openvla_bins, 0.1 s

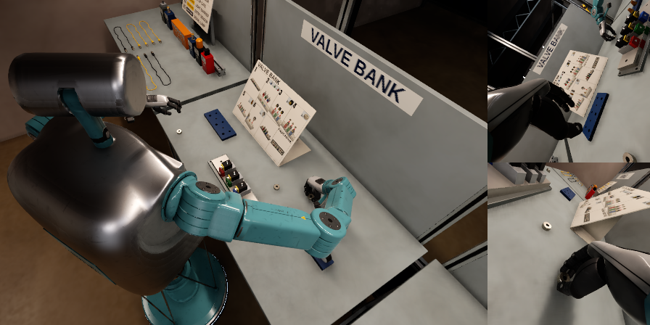R 277 136 1103, 0 61 79, -35 -74 57, 17, tips 15 30 125, 25 61 126, 6 62 125. L -309 -226 1187, 41 24 88, -90 27 34, 35, tips 15 -22 124, 24 -71 125, 7 -72 126. Base. Camera 977, 0 -61 -79

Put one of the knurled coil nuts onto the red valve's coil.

116 122 127 127 121 119 7 128 128 128 128 128 128 128 128 128 128 128 128 128 128 128 92 128 128 128 128 128 128 128 128 128 128 128 128
